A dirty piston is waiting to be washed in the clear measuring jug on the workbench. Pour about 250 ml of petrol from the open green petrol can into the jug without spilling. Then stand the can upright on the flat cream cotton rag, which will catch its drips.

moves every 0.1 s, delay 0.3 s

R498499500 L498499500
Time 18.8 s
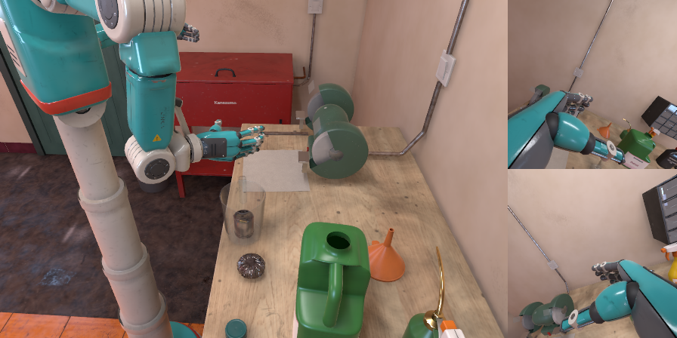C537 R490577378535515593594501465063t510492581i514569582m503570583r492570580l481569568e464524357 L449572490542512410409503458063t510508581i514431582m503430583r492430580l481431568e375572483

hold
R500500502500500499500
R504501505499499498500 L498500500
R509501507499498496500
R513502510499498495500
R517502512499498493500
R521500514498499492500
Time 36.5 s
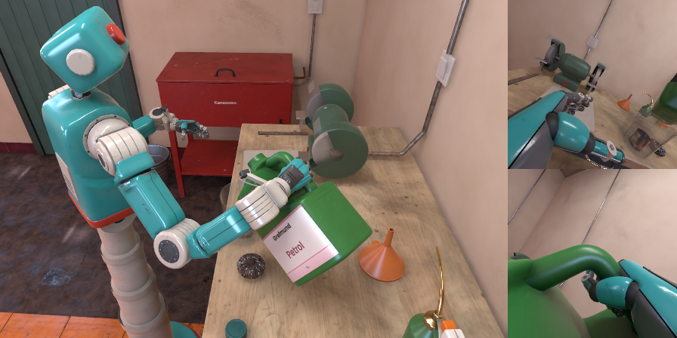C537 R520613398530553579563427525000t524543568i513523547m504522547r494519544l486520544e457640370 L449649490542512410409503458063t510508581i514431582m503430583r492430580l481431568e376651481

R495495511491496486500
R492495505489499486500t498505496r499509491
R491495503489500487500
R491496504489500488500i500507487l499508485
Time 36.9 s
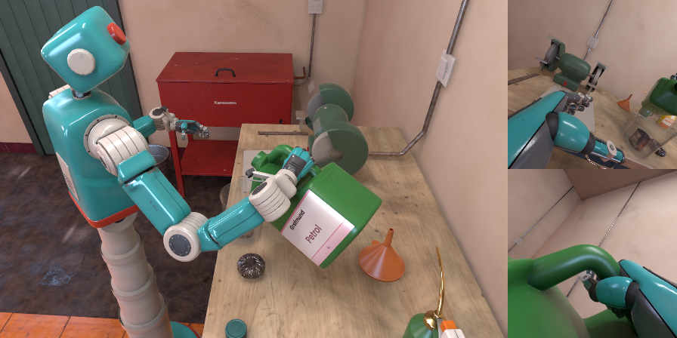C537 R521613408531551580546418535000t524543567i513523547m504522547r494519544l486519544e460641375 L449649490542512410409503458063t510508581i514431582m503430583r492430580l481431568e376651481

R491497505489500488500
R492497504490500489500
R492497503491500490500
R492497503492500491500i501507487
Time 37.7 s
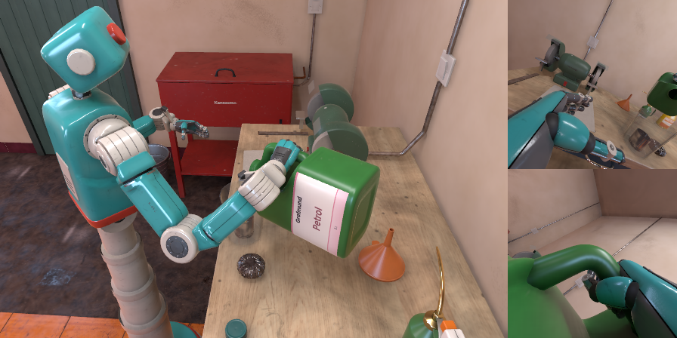C537 R517613411547556569521417552000t523544566i513523547m504522547r494519544l486519544e459642375 L449649490542512410409503458063t510508581i514431582m503430583r492430580l481431568e376651481

R494497502494499494500
R494497502494500494500
R494498502494500495500
R495498502495500495500
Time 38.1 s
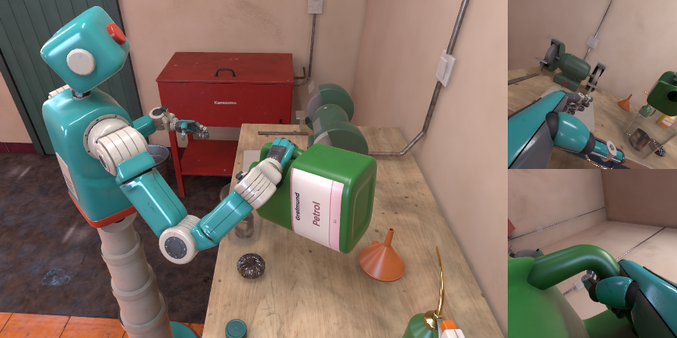C537 R515613412550556566515419557000t524543567i513523547m504522547r494519544l486519544e458643375 L449649490542512410409503458063t510508581i514431582m503430583r492430580l481431568e376651481

R495498501495500495500m500507491
R495497501495500496500t498504497
R495497501495500496500
R495497501496500496500r499509491
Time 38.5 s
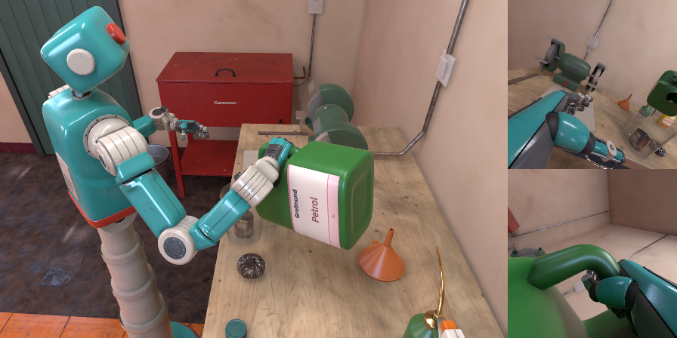C537 R514614413553555564510421560000t524543567i513523547m504522547r494519544l486519544e457643375 L449649490542512410409503458063t510508581i514431582m503430583r492430580l481431568e376651481

R495497501496500496500
R495498501495500496500t499503498
R495498502495500496500
R496497501496500496500m499507490
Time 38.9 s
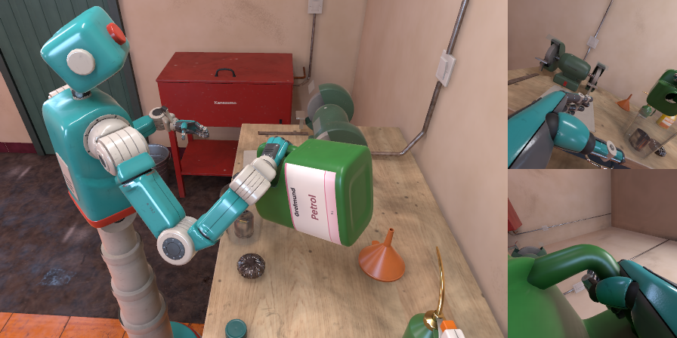C537 R513614414555555562507422562000t524544566i513523547m504522547r494519544l486519544e457644375 L449649490542512410409503458063t510508581i514431582m503430583r492430580l481431568e376651481

hold
hold
Rt498503499
Ri501507487
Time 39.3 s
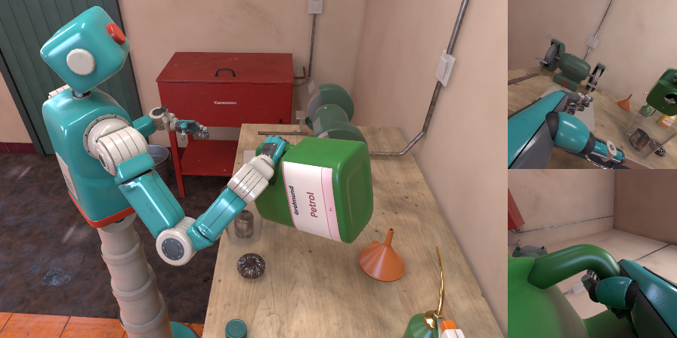C537 R513614414558555561505423564000t524543566i513523547m504522547r494519544l486519543e456644375 L449649490542512410409503458063t510508581i514431582m503430583r492430580l481431568e376651481

L497499500
L496499500
hold
hold
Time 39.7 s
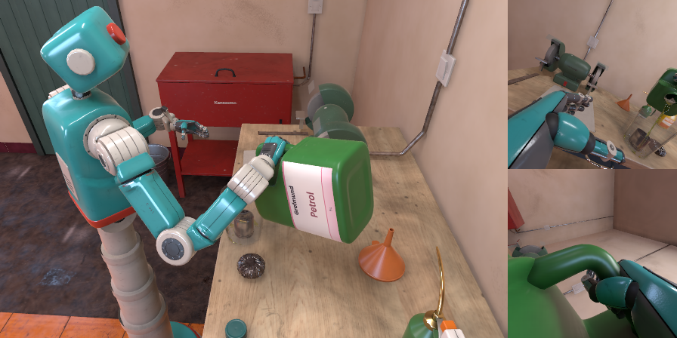C537 R513614414558555561505423564000t524543567i513523547m503522547r494519544l486519543e456644375 L449649490542512410409503458063t510508581i514431582m503430583r492430580l481431568e376651481

Rt499504498
hold
hold
hold
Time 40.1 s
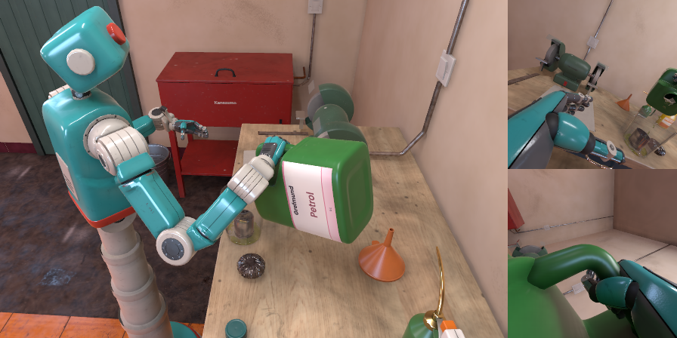C537 R513614414557555561505423564000t524543567i513523547m503522547r494519544l486519543e456644375 L448649490542512410409503458063t510508581i514431582m503430583r492430580l481431568e376651481

hold
Rt499504497
R497497500497500498500l500509485
R496497501496500497500
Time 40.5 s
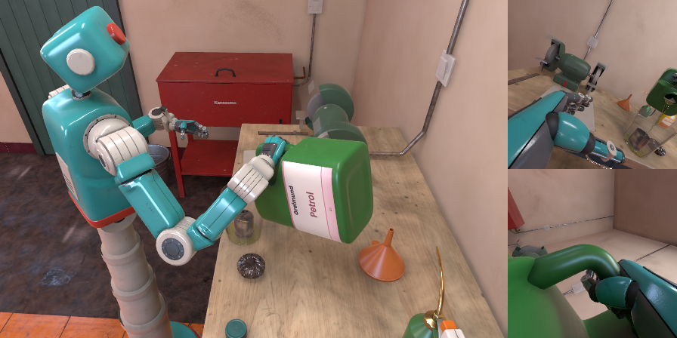C537 R513614414558555561505423564000t524543568i513523547m503522547r494519544l486519543e456644375 L448649490542512410409503458063t510508581i514431582m503430583r492430580l481431568e376651481

R495498501496500497500
R495498501496500497500
R496497501496500497500t498504497r498509492
Rm500507491
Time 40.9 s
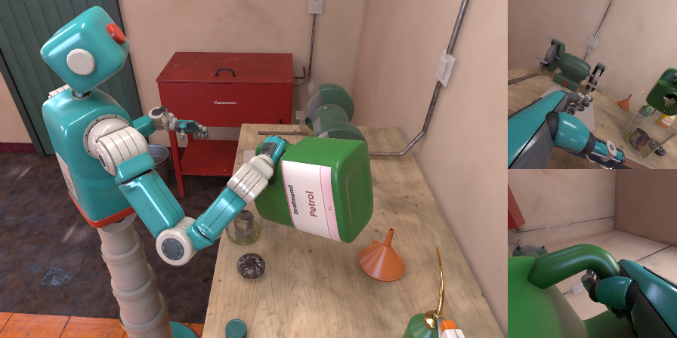C537 R512614414558554560504424565000t524543567i513523547m503522547r494519544l486519544e456644375 L448649490542512410409503458063t510508581i514431582m503430583r492430580l481431568e376651481

Rl499508485
hold
hold
R497497499
